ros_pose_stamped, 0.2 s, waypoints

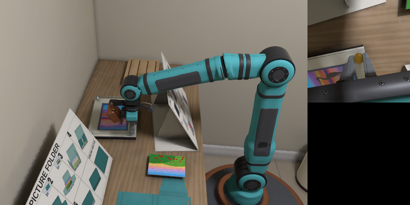R 472 399 56, 0 -1 -100, -78 62 0, 21. Base. Camera -342 1015 1001, 59 -53 -61, -65 -76 4
pose: {position: {x: 0.4719, y: 0.3987, z: 0.0557}, orientation: {x: 0.433, y: -0.901, z: 0.003, w: 0.004}}
gripper: {position: 0.0207}
base: {forward: 0.0000, left: 0.0000, turn_left: 0.000}

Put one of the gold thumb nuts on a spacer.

pose: {position: {x: 0.4706, y: 0.3972, z: 0.0557}, orientation: {x: 0.121, y: -0.993, z: 0.002, w: 0.006}}
gripper: {position: 0.0000}
base: {forward: 0.0000, left: -0.0002, turn_left: 0.000}
